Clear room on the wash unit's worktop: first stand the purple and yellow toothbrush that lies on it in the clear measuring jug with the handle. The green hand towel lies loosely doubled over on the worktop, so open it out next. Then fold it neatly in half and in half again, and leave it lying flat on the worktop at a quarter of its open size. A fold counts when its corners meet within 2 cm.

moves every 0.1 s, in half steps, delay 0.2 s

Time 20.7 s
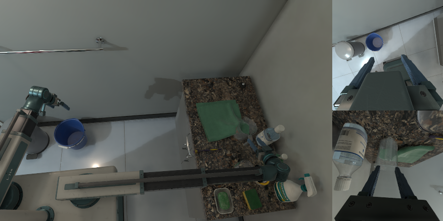C564 R636766339492558581401502488044e616729287 L363791392502598518599500487080e356729356

R496486500506500496500 L555494514508510499500
R496486500507498492500 L557494512508512497500
R494486500507498490500 L557494510508512497500
R494486500507500488503 L557494510508510497500
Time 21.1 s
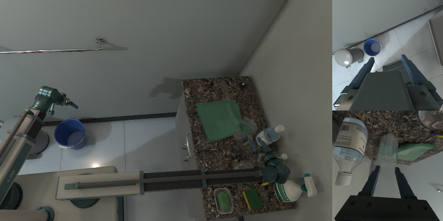C564 R635764339492554584401505487044e615729286 L375790395504597523598501479080e365729357

R494486500505500486500 L559494512508510497500
R492488499505500484500 L561492515508512497500
R492488499505500482500 L561492513508512497500
R492486499505500480497 L563492511508512497500
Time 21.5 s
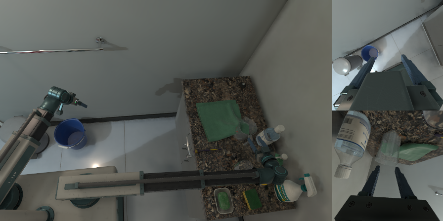C564 R634762340497551586402515487044e612729284 L389789398508596528596500471080e374729357

R492488497504500478500 L563492511508512497500
R492490497502500476493 L563492511508512497500
R492488499502502474500 L565490511508512495500
R490488501502502472500 L567490511508510495500
